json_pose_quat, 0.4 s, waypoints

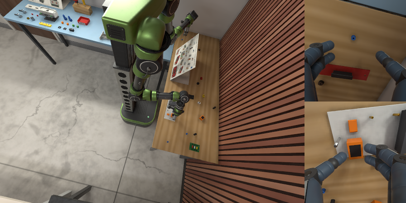R 353 -246 54, 1 4 -100, 5 100 4, 29, tips 0 -23 143, 12 23 146, -12 23 146. L 322 736 103, 0 0 -100, -11 99 0, 72, tips 0 45 145, 12 -44 147, -12 -44 147. Base. Camera 132 -630 1069, 1 41 -91, 97 21 11
{"right": {"position": [0.353, -0.246, 0.054], "rotation": [0.004, 0.027, 0.999, 0.018], "gripper": 0.029, "thumb": [0.000, -0.023, 0.143], "index": [0.012, 0.023, 0.146], "middle": [-0.012, 0.023, 0.146]}, "left": {"position": [0.322, 0.736, 0.103], "rotation": [0.001, 0.056, -0.998, -0.002], "gripper": 0.072, "thumb": [0.000, 0.045, 0.145], "index": [0.012, -0.044, 0.147], "middle": [-0.012, -0.044, 0.147]}, "base": [0.000, 0.000, 0.000]}

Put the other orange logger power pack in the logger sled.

{"right": {"position": [0.353, -0.245, 0.075], "gripper": 0.034, "thumb": [0.000, -0.027, 0.146], "index": [0.012, 0.026, 0.147], "middle": [-0.012, 0.025, 0.146]}, "left": {"gripper": 0.071, "index": [0.012, -0.044, 0.146]}}
